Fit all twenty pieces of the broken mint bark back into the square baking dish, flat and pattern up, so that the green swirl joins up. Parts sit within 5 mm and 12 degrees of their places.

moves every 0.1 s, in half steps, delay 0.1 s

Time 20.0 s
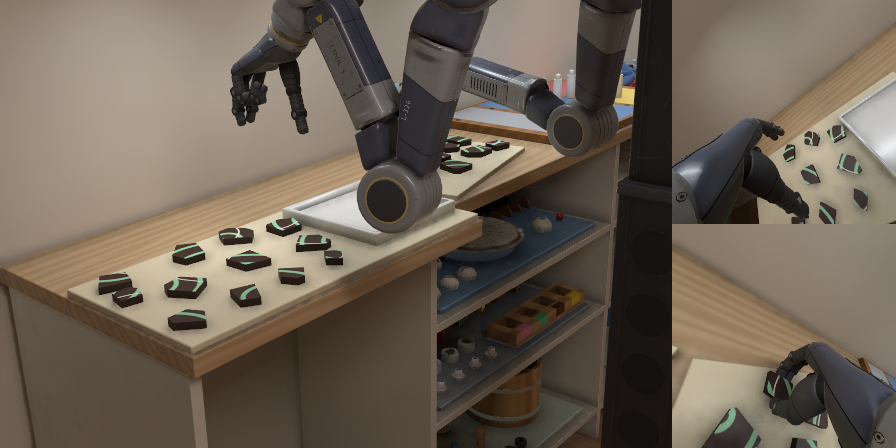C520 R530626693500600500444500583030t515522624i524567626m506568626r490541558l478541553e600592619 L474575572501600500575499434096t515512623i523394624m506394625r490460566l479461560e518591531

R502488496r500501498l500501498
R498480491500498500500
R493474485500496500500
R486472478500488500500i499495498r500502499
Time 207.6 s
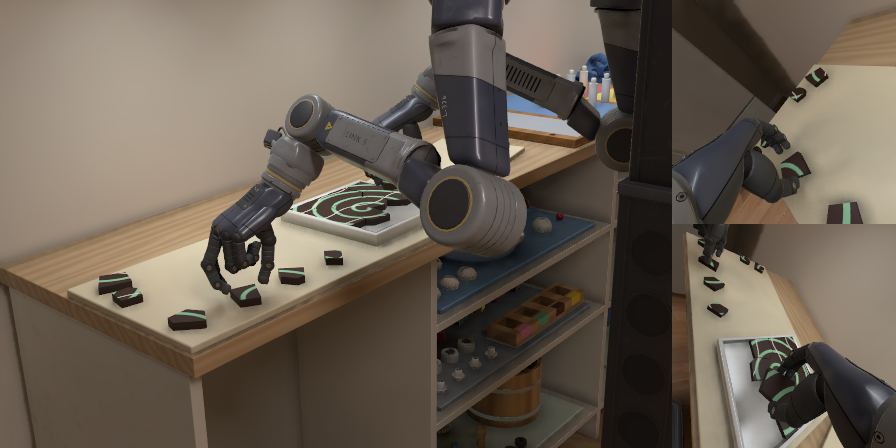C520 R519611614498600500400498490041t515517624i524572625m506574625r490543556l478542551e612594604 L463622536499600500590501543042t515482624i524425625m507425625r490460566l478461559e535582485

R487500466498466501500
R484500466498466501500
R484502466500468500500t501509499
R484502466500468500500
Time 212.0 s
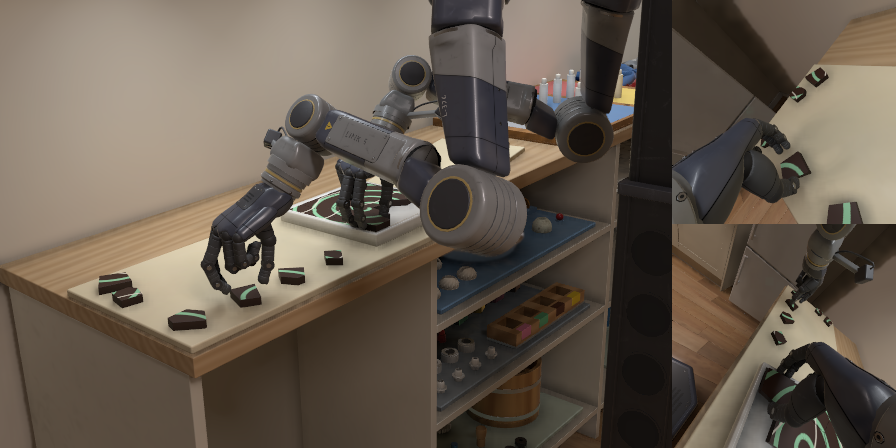C520 R509621595499600498428498430044t515515625i524574626m506576625r490543556l478542551e599593616 L463622536499600500590501543042t515482624i524425625m507425625r490460566l478461559e535582485

Rt500496500i499510500m500505500r500498503l500498503
Rt500499500i499509499r500499503l501497505
Ri499504500r500498506l501498506
Ri500499500
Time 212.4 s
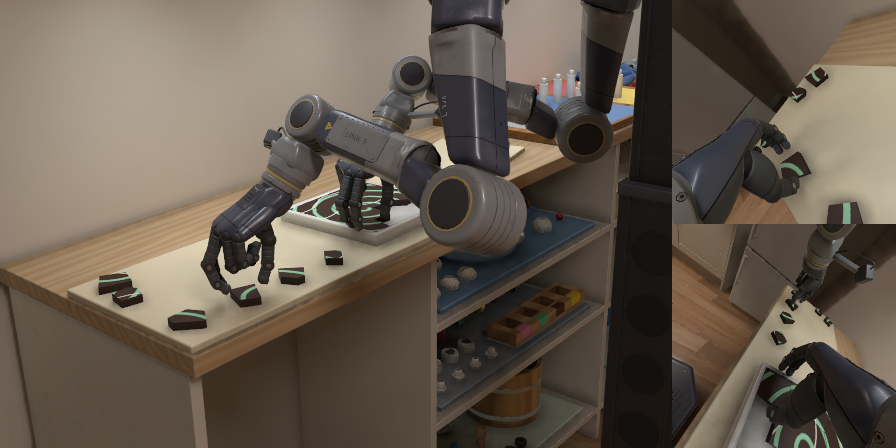C520 R509621595499600498428498430055t515512625i523583625m506580625r490542559l478540554e599593616 L463622536499600500590501543042t515482624i524425625m507425625r490460566l478461559e536582485

Rr500500502l500500504
Rm500501500r500500502l500500502
Rr500500502l500500502
R503498500
Rr500500502
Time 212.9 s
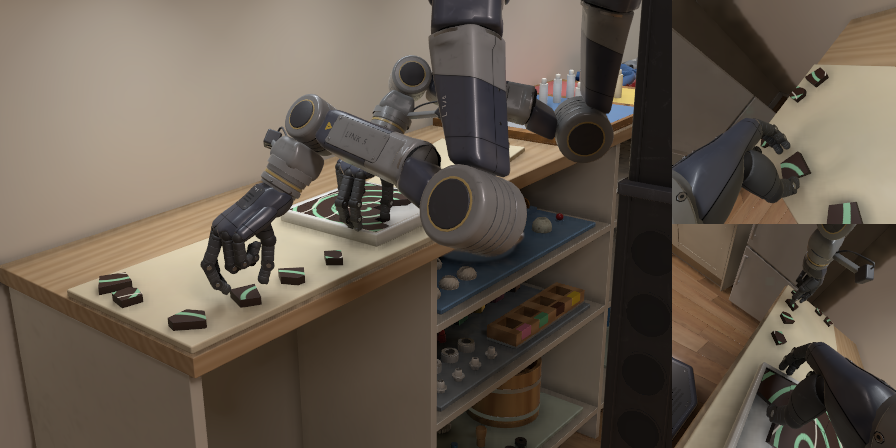C520 R509621595499600498428498430054t515513625i524581626m506581625r490541564l478539559e599593616 L463622536499600500590501543042t515482624i524425625m507425625r490460566l478461559e535582485

hold
Rm500499500
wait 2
R503494500
R504488502
R509476511
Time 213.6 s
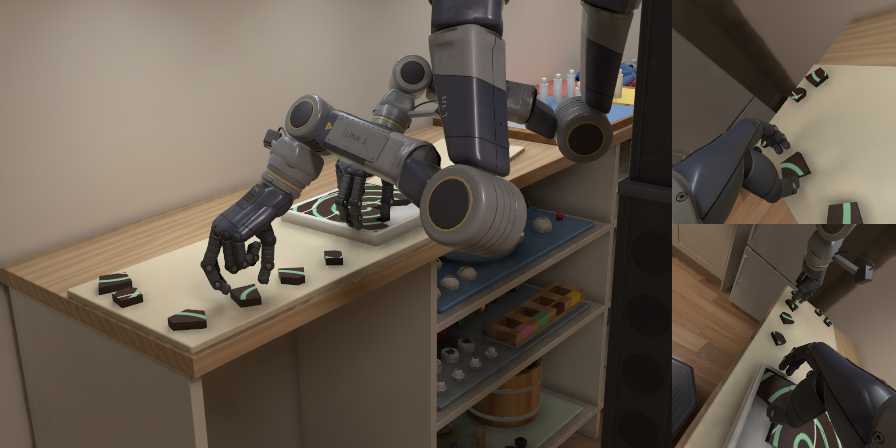C520 R509620595499600498428498430054t515513625i524581626m506581625r490541565l478539559e599593616 L463622536499600500590501543042t515482624i524425625m507425625r490460566l478461559e535582485

R514468522
R524470540
R535478557502502499500
R540486566
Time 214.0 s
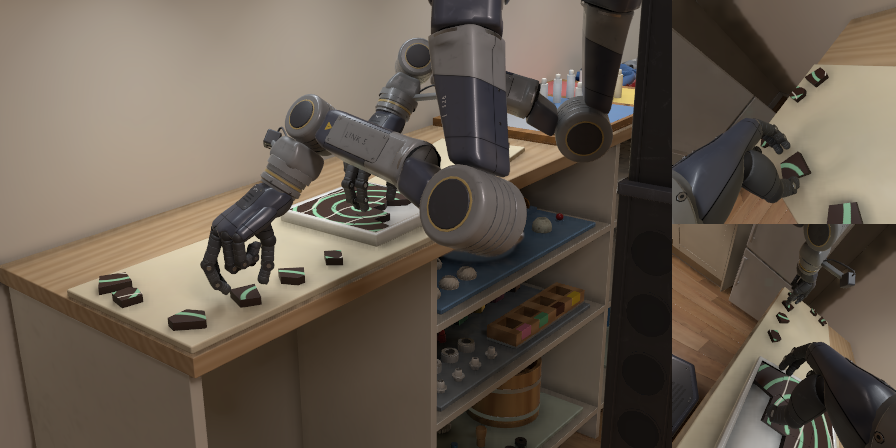C520 R514614603499600499428498431053t515513625i524581626m506581625r490541566l478539559e601593616 L463622536499600500590501543042t515482624i524425625m507425625r490460566l478461559e535582485

R541490570500502500500
R542492574500504500500
R542494577t500501500
R542492577500502500500i500499500
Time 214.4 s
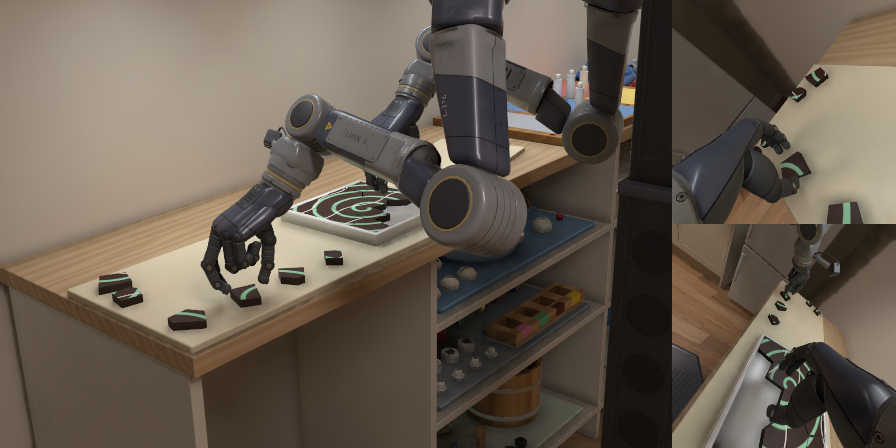C520 R523612619499600499426498433053t515513625i524581626m506581625r490541566l478539559e604593614 L463622536499600500590501543042t515482624i524425625m507425625r490460566l478461559e536582485

R542492577
R545494577502502499500
R548496578502504499500
R546498576
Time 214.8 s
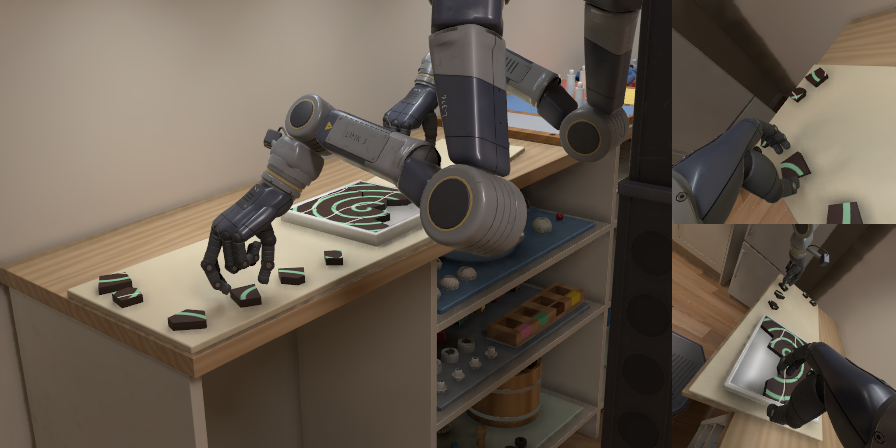C520 R533611637498600499425498434052t515513625i524581626m506581625r490541566l478539559e604593616 L463622536499600500590501543042t515482624i524425625m507425625r490460566l478461559e536582485

R545498577500502500500
R546496582500504500500i500499500m500499500
R549494582502504499500
R549496582t500505499i500498499m500497499r500500499l501500499
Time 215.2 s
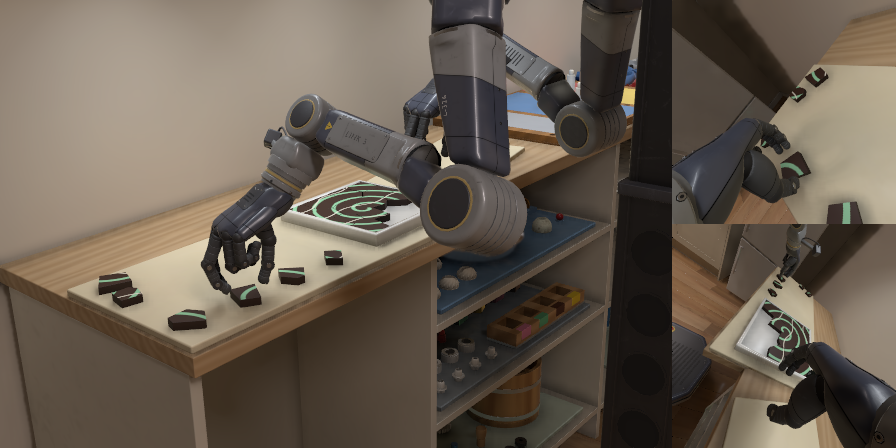C520 R543610655498600499423498436052t515513625i524580626m506580625r490541566l478539559e604592622 L463622536499600500590501543042t515482624i524425625m507425625r490460566l478461559e536582485

R548500585500502500500t500501500i500499500m500499500r500499501l501500500
R547502586500504500500
R546500585502504499500
R546500582502504499500
